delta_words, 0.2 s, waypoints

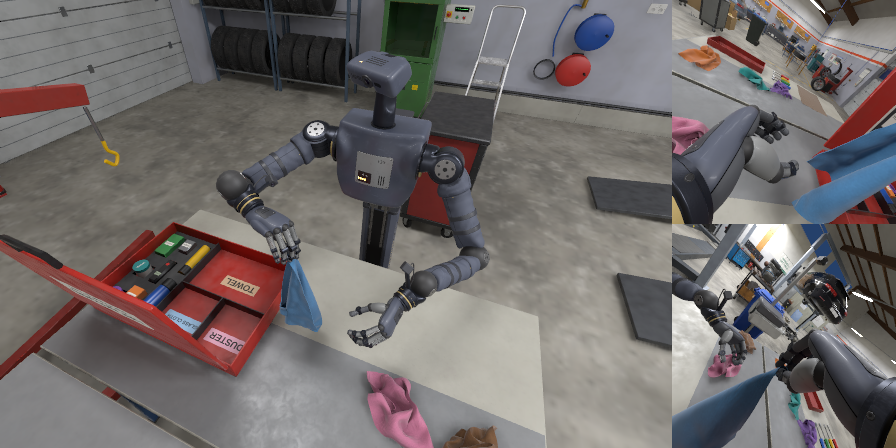R -106 567 513, 30 87 -38, 72 -47 -50, 0, tips 15 45 122, 21 57 126, 4 54 124, -13 50 122, -28 53 109. L 53 761 443, -93 36 7, 8 1 100, 43, tips 15 -18 124, 21 -75 126, 4 -76 125, -13 -77 122, -28 -78 109. Base. Camera 982, 1 67 74, 100 -1 0

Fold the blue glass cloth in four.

R left 1 away 3 ccw 5t502513494i499489496m500498499r500500500l500500500 L left 7 down 8 away 3 cw 2 open 1t500499500i500500500m500500500r500501500l500500500 B500500500
